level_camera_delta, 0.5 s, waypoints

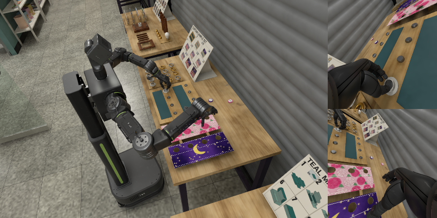R 114 867 784, 0 100 0, 52 0 85, 81, tips 13 -10 103, 18 89 104, 3 89 105, -11 90 102, -24 88 86. L -121 1034 1279, 0 100 0, -96 0 28, 16, tips 13 -25 104, 20 -52 106, 5 -54 105, -8 -34 56, -17 -33 50. Base. Camera 1065, -9 70 71, 99 13 0

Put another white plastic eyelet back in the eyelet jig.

R500500500 L398487658500492500520t500510500i500489500m500491500r500500500l500500500
